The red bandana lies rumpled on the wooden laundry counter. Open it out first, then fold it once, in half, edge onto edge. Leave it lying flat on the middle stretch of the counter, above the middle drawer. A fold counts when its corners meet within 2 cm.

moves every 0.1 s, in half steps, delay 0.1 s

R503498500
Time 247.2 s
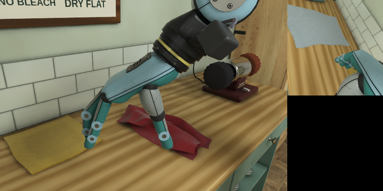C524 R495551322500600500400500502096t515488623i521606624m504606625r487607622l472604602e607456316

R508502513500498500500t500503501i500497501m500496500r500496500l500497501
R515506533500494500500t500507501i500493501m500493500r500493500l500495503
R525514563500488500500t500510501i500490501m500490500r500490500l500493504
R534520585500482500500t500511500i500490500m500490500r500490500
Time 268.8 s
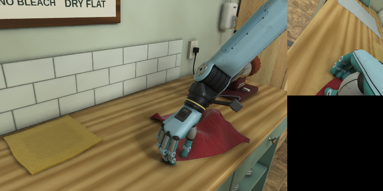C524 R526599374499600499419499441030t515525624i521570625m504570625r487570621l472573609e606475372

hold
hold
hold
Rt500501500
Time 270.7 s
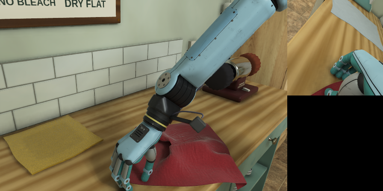C524 R498599351499600499419499441031t515524624i521570625m504570625r487570621l472573609e584478368

hold
hold
hold
R504472501t500502500i500499500m500497500r500498500l500497500
R508446506t500505500i500495500m500494500r500495500l500494500
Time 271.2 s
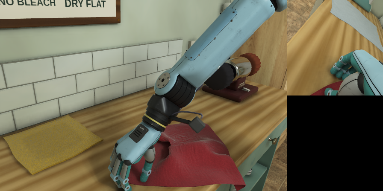C524 R498598351499600499419498441031t515524624i521570625m504570625r487570621l472573609e584479368

R517412517t500508500i500492500m500491499r500491500l500491500
R529400531500502500500t500509500i500490500m500494499r500495500l500495500
R547416554500512500500t500503500i500496500m500495500r500495500l501495500
R563446576500522500500t500503500i500496500m500497500r500496500l501496500
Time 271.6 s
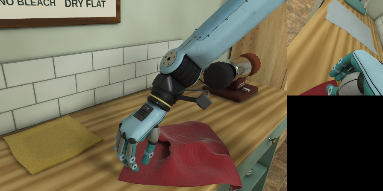C524 R501585355498600499419498442013t515533624i521561625m504561625r487563621l472565609e591472361

R574476595500530500500t500502499i500499499m500499500
R582492605500530500500t501509497i499495498m500499499
R584498609500530500500t500501500i500499500m500499500
R586502609500530500500t500502500
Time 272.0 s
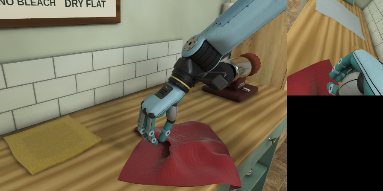C524 R513580371498600499410498456005t516538623i521557624m504559624r487559621l473561609e601467356

R586500609501530498500t500507498i500497499m500498499
R586500609501530498500t500497501i500501500m500500501
R585500610501530498500t500499500i500501500m500500501
R584500609500530500500t500503499i500499500m500499500
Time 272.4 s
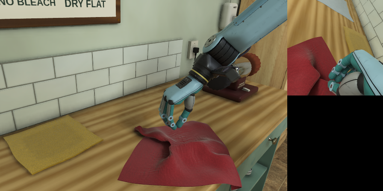C524 R529581392498600500403498475005t515538623i521558624m504558625r487559621l473561609e611466358

R584502609500530500500t500497501i500503501m500500499
R584502609500530500500t500501500i500501500m500499499
R582506605501530498500t499495502i500501501m500501501
R576516599501530498500m500501501
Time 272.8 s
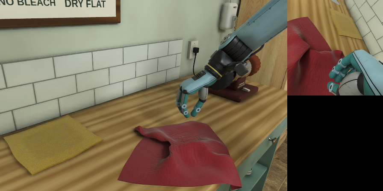C524 R541581409498600500400498491005t515538623i521559625m504558624r487559621l473561609e615467361

R562546578501522498500
R547574557t500499500
R528584533
R515572516
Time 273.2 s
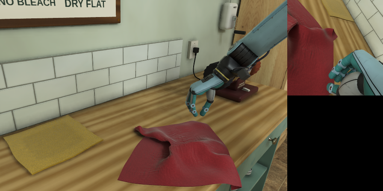C524 R551590423499600500400499503008t515535624i521558625m504559625r487559621l473561609e620472368

R505544506
hold
R501502498
hold
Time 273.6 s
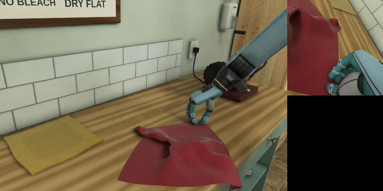C524 R552598424499600500400499503008t515535624i521558625m504559625r487559621l473561609e622477376

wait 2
R501498498
R501502498
R501504498
R501506498
hold
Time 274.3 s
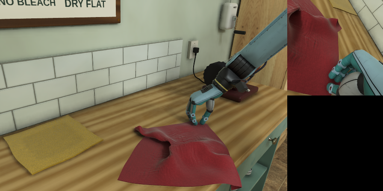C524 R552598424499600500400499503008t515535624i521558625m504559625r487559621l473561609e622477376

hold
R502500501
R500500520500494500500
R498500546500486500500
R496500576500478500500
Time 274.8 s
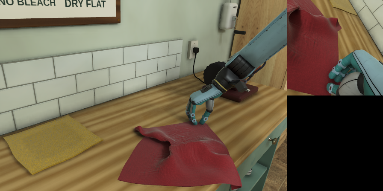C524 R552598428499600500400499500008t515535624i521558625m504559625r487559621l473561609e621479379

R491500593499472502500t500499501
R482500601500470500500
R468500601500468500500
R450502595500466500500t498499500
